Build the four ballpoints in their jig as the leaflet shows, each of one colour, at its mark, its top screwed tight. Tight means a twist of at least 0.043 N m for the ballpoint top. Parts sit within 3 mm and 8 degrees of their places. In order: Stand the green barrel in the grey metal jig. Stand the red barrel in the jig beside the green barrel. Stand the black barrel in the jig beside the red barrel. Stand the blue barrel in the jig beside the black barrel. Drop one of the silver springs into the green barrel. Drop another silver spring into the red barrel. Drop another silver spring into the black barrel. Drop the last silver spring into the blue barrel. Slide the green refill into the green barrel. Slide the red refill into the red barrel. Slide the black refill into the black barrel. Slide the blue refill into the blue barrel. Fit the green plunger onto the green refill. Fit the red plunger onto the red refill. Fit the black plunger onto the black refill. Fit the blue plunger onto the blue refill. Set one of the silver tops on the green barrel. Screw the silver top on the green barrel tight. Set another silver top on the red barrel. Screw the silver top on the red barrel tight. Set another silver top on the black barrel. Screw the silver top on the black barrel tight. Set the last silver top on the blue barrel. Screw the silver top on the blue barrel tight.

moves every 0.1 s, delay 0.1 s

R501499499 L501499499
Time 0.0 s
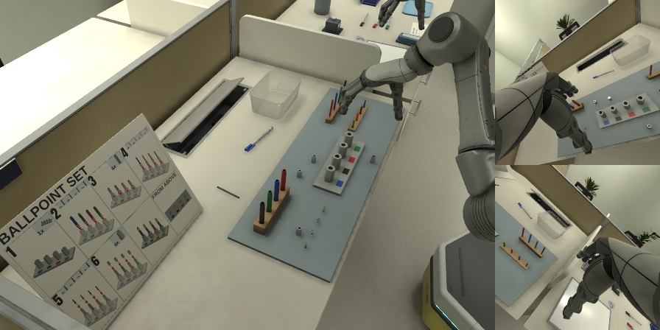C543 R625647578500600500404500529104t509490633i525612635m507613635r489613631e718629613 L574641457500600500596500470104t509510633i525388635m507387635r489387631e616640377

R501497499 L501497499
R501493499e498495499 L501493499e500494502
R501486499e498488500 L501486499e500488501
R501479499e498481500 L501479499e500481501
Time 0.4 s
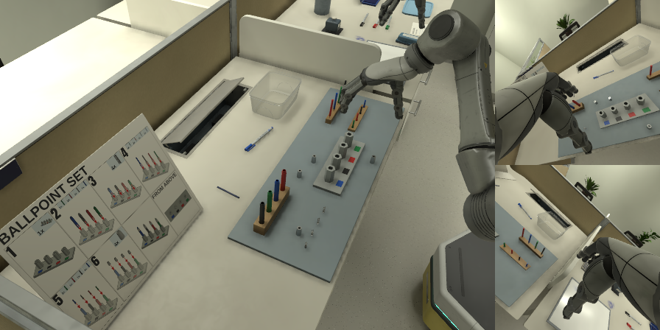C543 R625646578500600500404500529104t509490633i525612635m507613635r489613631e718628613 L574640457500600500596500470104t509510633i525388635m507387635r489387631e616639378

R501474499e498476499 L502474499e500476501
R501471499e496476499 L501472499e499475502
R501472499e496478499 L501473499e499476502
R501475499e497479499 L501475499e500477501
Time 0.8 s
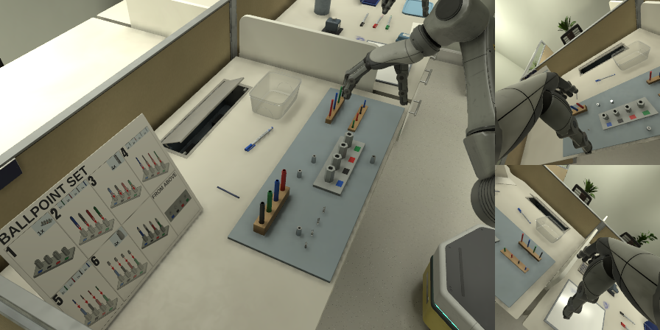C543 R625636578500600500404500529104t509490633i525612635m507613635r489613631e718618613 L574631457500600500596500470104t509510633i525388635m507387635r489387631e616630378

R501478499e498480499 L501477499e500479502
R501480499e498482499 L501481499e500483502
R501483499e498485500 L501484499e500485501
R501480499e498482500 L501481499e500482501
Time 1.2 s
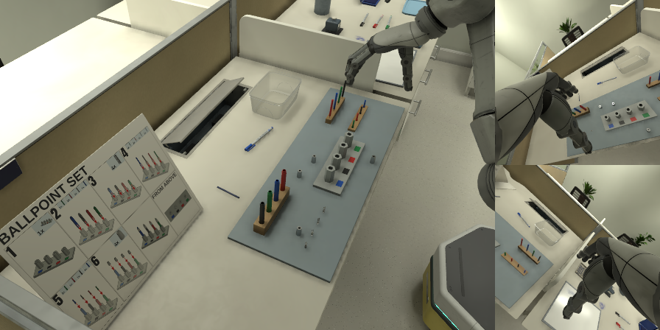C543 R625626578500600500404500529104t509490633i525612635m507613635r489613631e718610613 L574621457500600500596500470104t509510633i525388635m507387635r489387631e616621378

R501476499e497478499 L501476499e500478501
R501476499e497479499 L501476499e500478501
R501479499e497481499 L501479499e500480501
R501480499e498482500 L501480499e500482501
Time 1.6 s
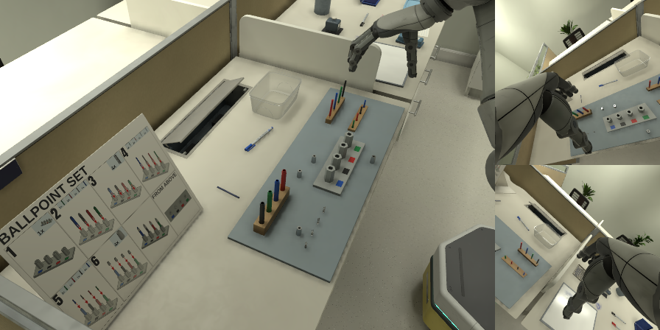C543 R625617578500600500404500529104t509490633i525612635m507613635r489613631e718601613 L574612457500600500596500470104t509510633i525388635m507387635r489387631e616612378

R501478499e498480500 L501478499e500480501
R501478499e498479500 L501479499e500479501
R501483499e499481500 L501483499e500482500
R501490499 L501490499e500489500
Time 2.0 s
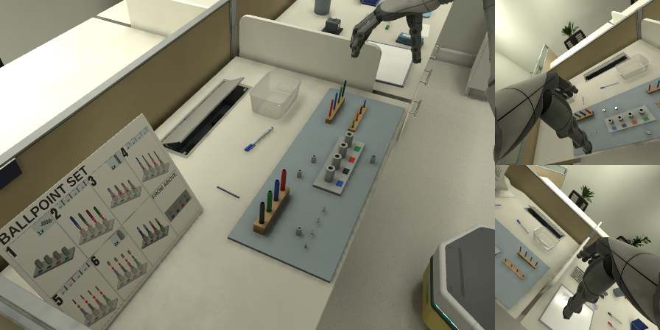C543 R625609578500600500404500529104t509490633i525612635m507613635r489613631e718592613 L574604457500600500596500470104t509510633i525388635m507387635r489387631e616604378

Le500496500
hold
hold
hold
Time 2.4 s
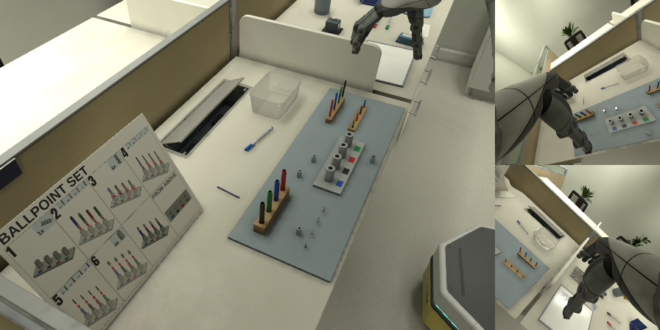C543 R625608578500600500404500529104t509490633i525612635m507613635r489613631e718589613 L574602457500600500596500470104t509510633i525388635m507387635r489387631e616601377

hold
B502501498
B511504490
B523507478
B534510468
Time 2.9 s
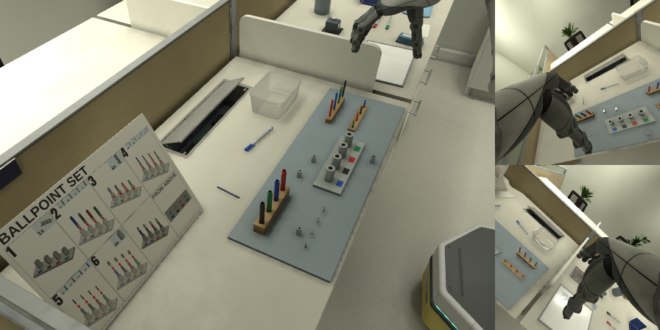C543 R626607579500600500405500530104t509490633i525612635m507613635r489613631e718589614 L573602459500600500595500469104t509510633i525388635m507387635r489387631e614601378

B541512462
B544513459
B542513461
B534511467
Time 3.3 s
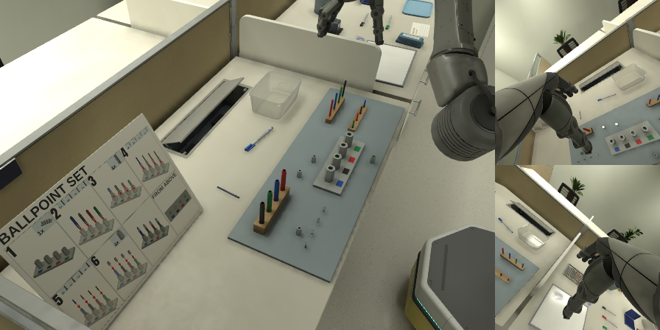C543 R621608592501600500408501540104t509490633i525612635m507613635r489613631e718589616 L556603478500600500592500460104t509510633i525388635m507387635r489387631e590601393

B523508477
B511503489
hold
hold
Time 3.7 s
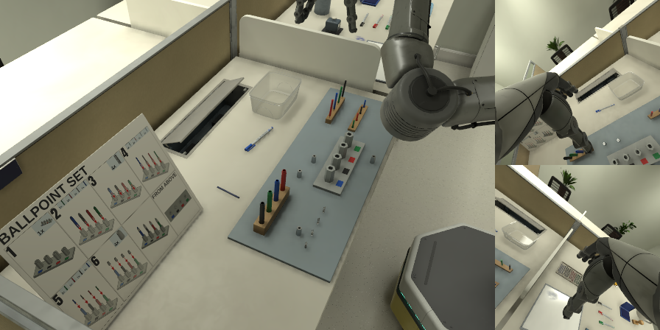C543 R620608600500600500411500546104t509490633i525612635m507613635r489613631e719589618 L547603490500600500589500454104t509510633i525388635m507387635r489387631e575600403

hold
hold
hold
hold
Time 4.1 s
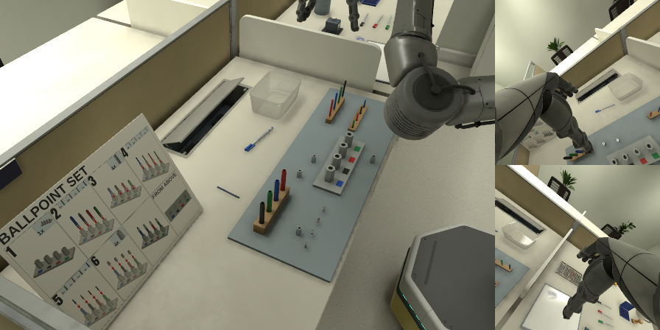C543 R621607600500600500411500546104t509490633i525612635m507613635r489613631e718589618 L549602490500600500589500454104t509510633i525388635m507387635r489387631e575601404

hold
hold
R501499499 Lm500501500
L500500499i497500500m499516499r500509501
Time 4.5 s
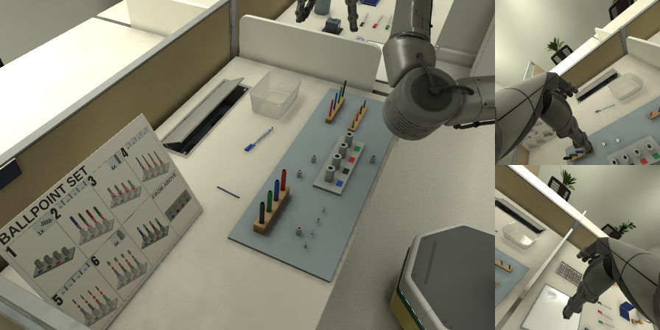C543 R620607600500600500411500546104t509490633i525612635m507613635r489613631e718589618 L548602490500600500589500454104t509510633i525388635m507387635r489387631e575601404

Li494500500m498543486r499540495
Li493500500m500557462r500565467
Li495500500m501543450r500553446
Lm502519463r502524454
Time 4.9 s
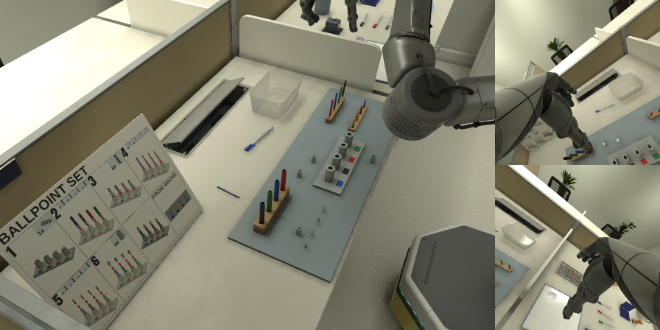C543 R620608600500600500411500546104t509490633i525612635m507613635r489613631e718589618 L548602490500600500589500454083t509510633i519388634m505434618r487433622e575601404

Li499500500r501504477
Lr501501493
Lm500500499r500500495
L499501496t501495501i500507501
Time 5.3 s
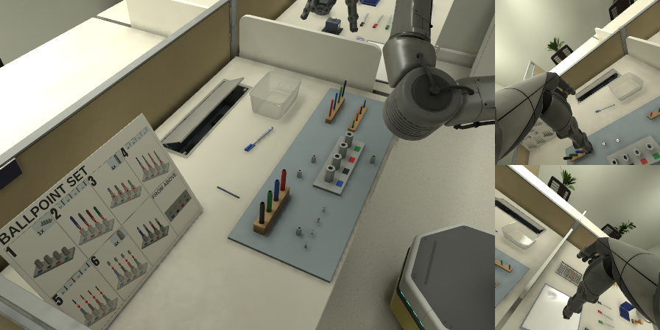C543 R620607600500600500411500546104t509490633i525612635m507613635r489613631e718589618 L548602490500600500589500454074t509510633i517388634m506453581r489457575e575601404

L495507489500502500500t501492501i499510501r500499498e503496482
L490515481500504501500t502490500i500511500e506497469
L485524472501506501500t502490500i500509500
L481531466501507500500t502490500i500509500
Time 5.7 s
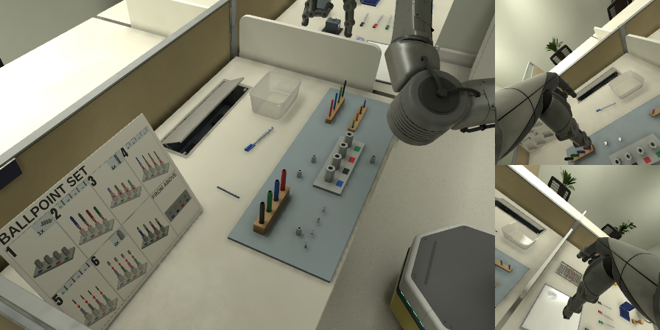C543 R620608600500600500411500546104t509490633i525612635m507613635r489613631e718589618 L546604488500600499588500452062t510503634i516397635m506453581r489457572e576599397

L479536462501508501500t502490500i500510500e515526461
L478538461501509501500t502490500i500511500e518529461
L478540461501509501500t502490500i500511500
L478540461501508501500t502490500i500510500
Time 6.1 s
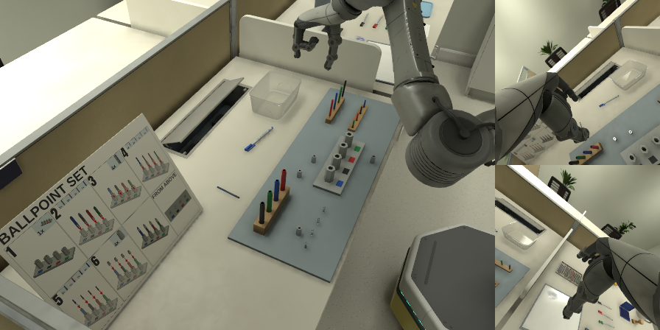C543 R620607600500600500411500546104t509490633i525612635m507613635r489613631e718589618 L537620473499600501581501442040t512489634i516412635m506453581r489456572e582609381

L478540462501508501500t501491500i500510500
L479540462501509501500t501493500i500511500
L479541463501509501500t501493500i500505500
L479542463501508501500t502492500i500505500
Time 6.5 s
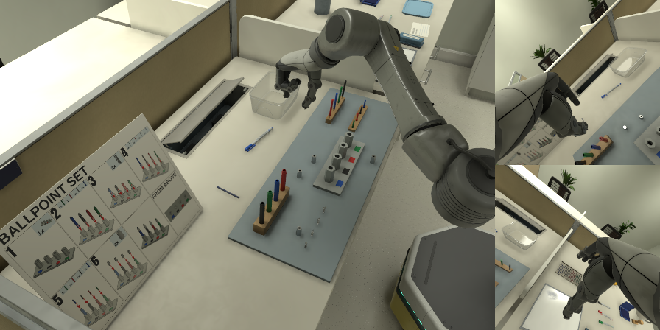C543 R620607600500600500411500546104t509490633i525612635m507613635r489613631e718589618 L528636457498600502573503432022t514477634i516425636m506453580r489456572e591616367

L479543464501508501500t500498500i500506499m500500499r500500499
L480543465501508501500t500501500i500501500m500500499r500500499
L482545467501508501500t500499500i500501500m501500500r500501500
L483544470501508502500t501496500m500500501r500500501
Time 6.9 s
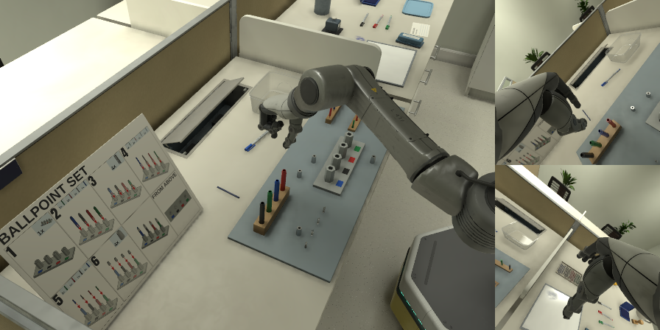C543 R620607600500600500411500546104t509490633i525612635m507613635r489613631e718589618 L519654443497600504564505423015t515473634i517431635m507453580r489456571e597620360

L486542474501508502500t500498500
L489536480501506501500t501489498i501512497m500500498r500499498
L494527488500504501500t500500501i499500500m500499500r500500499
L498518494500503501500t500499500i500501500m500500501
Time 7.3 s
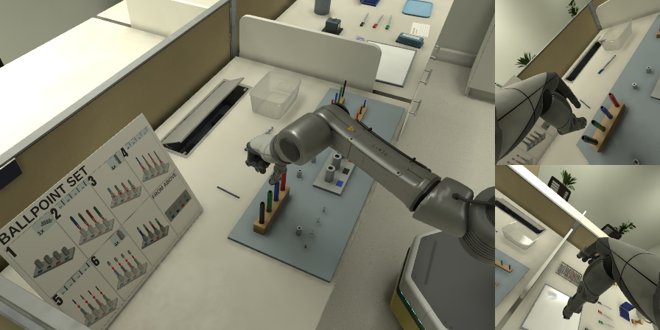C543 R620607600500600500411500546104t509490633i525612635m507613635r489613631e718589618 L512672432497600506555507417009t516468634i517433635m507453580r489456571e600626359

L501508498t499503501i499494502m500500501r500500501
Li500497501
hold
hold
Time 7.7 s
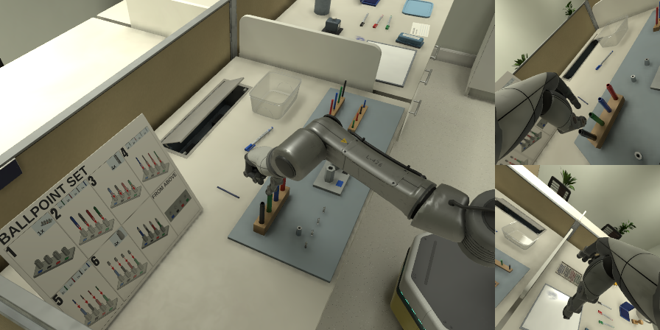C543 R620607600500600500411500546104t509490633i525612635m507613635r489613631e718589618 L511677430496600506553507416009t516468634i517432636m507453580r489456571e600628359

hold
hold
L501498500
L502497500
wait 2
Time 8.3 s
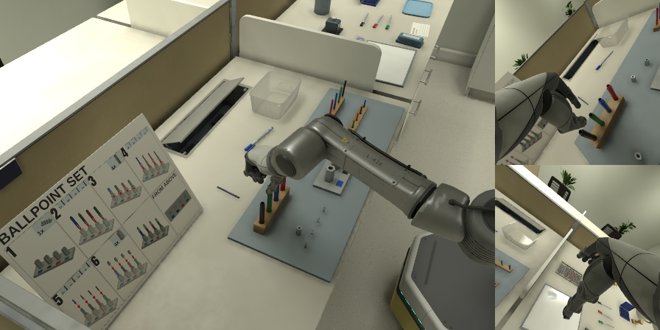C543 R620607600500600500411500546104t509490633i525612635m507613635r489613631e718589618 L512677431496600506553507416011t515469635i517431636m507453580r489456571e600628359

L501499500
L501500500
L506507502
L511516503
L511522502
L506524500t501497500i500503500
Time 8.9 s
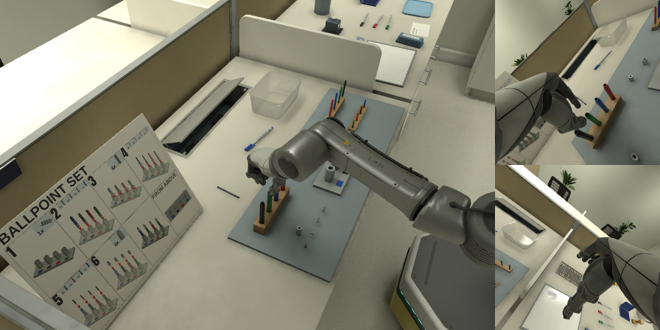C543 R620607600500600500411500546104t509490633i525612635m507613635r489613631e718589618 L513680431496600506553507416011t515469635i517431636m507453580r489456571e601630359

L502516500t501494500i500506500
Lt501494500i500507500
L501500500t501494500i501507500
Lt501495500i501507500
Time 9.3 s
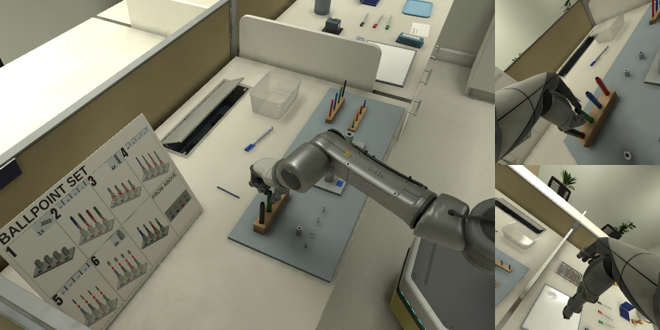C543 R620607600500600500411500546104t509490633i525612635m507613635r489613631e718589618 L515687431496600506553507416003t516464635i517436636m507453580r489456571e602633359

Lt500495498i501506498
Lt501489496i502512495m500500497r500500497
Lt502482493i503517492
Lt502482494i503517493m500500496r500500497
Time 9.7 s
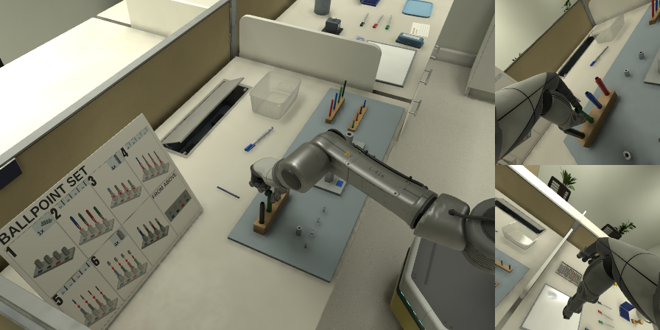C543 R620607600500600500411500546104t509490633i525612635m507613635r489613631e718589618 L515687432496600506553507416000t516463635i517439636m507453579r489456570e602633359

L501495500t502482494i503518493m500500497r500500497
L501487500t502482494m500500497r500500497
L501475500t502482494m500500497r500500497
L502462499t502482494m500500497r500499497
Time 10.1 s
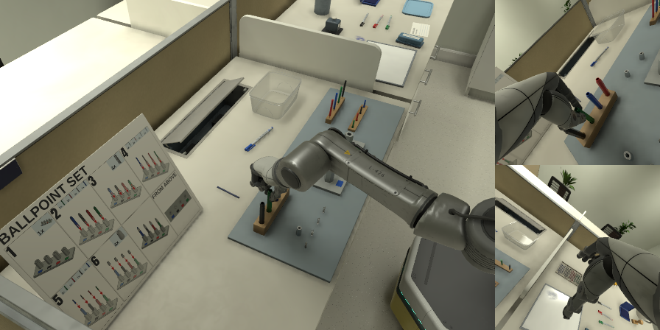C543 R620607600500600500411500546104t509490633i525612635m507613635r489613631e718589618 L515685432496600506553507416000t517462634i517439636m507453575r489456566e602632359

L506451500t502482493m500500497r500499497
L515444504t502482493m500500497r500499497
L525444510t502483494m500500497
L535451521500500499500t502483494m500500497r500499498
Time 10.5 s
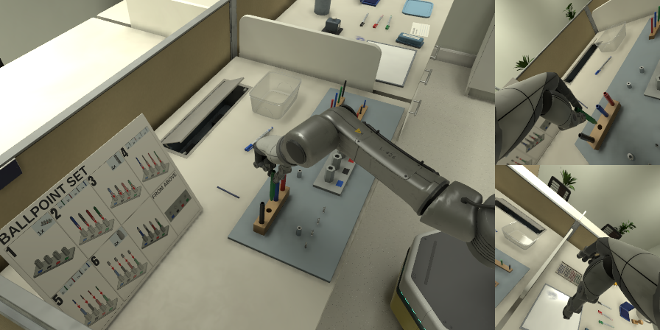C543 R620607600500600500411500546104t509490633i525612635m507613635r489613631e718589618 L517667432496600506553507416000t517461634i517439636m507452571r489455562e602624355

L542462531t502483494m500499498
L545474539t502483494m500499498r500499499
L546484543t502483494
L547492547t502483494
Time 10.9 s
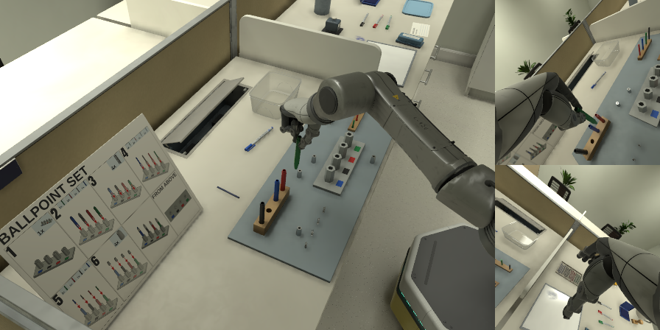C543 R620607600500600500411500546104t509490633i525612635m507613635r489613631e718589618 L533651443496600506553507416000t517461634i517439636m507452568r489454560e603617352

L546497548t502483494
L546503548t502483494
L544507549t502483494
L542511549t502483494
